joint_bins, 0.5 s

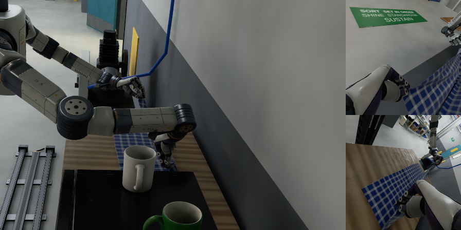R joints 64 38 -56 54 97 -91 -108, 625 -301 167, 20 0 -98, -41 91 -8, 0, tips 14 36 126, 24 47 125, 7 52 126, -10 43 56, -22 42 51. L joints 28 60 -53 82 24 37 37, 609 289 184, 65 -55 -51, -39 33 -86, 0, tips 16 -39 125, 25 -50 126, 4 -46 125, -10 -43 56, -22 -42 51. Torso joints 834. Base. Camera 337 -1546 860, 21 90 -38, 98 -18 12

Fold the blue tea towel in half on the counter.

128 131 129 134 127 130 133 0 128 128 128 128 128 128 128 128 128 128 128 128 128 128 128 127 129 130 131 129 126 127 0 128 128 128 128 128 128 128 128 128 128 128 128 128 128 128 128 128 128 128
